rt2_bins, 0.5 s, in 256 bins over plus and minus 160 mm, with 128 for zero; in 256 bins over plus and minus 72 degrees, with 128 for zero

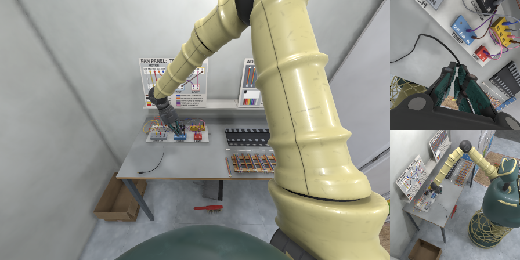R 700 -108 152, -10 -30 -95, 13 -95 29, 8. Base. Head -18 40. Camera 132 -27 638, 73 -24 -64, -31 -95 0

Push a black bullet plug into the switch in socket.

0 196 179 130 154 93 92 255 128 128 128 128 128
